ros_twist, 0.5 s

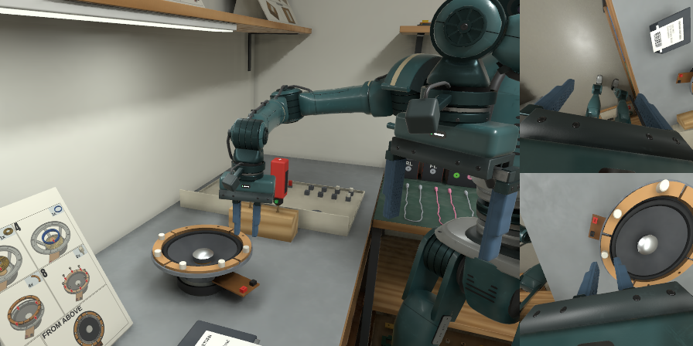R 435 -316 146, 2 -1 -100, 75 -67 2, 28. L 457 120 335, 0 0 -100, 0 -100 0, 110. Base. Camera 852 353 524, -53 -79 -30, -83 55 2

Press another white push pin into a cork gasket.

right_twist: {linear: {x: -0.060, y: -0.192, z: 0.015}, angular: {x: 0.02, y: 0.03, z: -0.54}}
right_gripper: {position: 0.028}
left_twist: {linear: {x: 0.000, y: 0.000, z: 0.000}, angular: {x: 0.00, y: 0.00, z: 0.00}}
left_gripper: {position: 0.110}
cmd_vel: {linear: {x: 0.000, y: 0.000}, angular: {z: 0.000}}
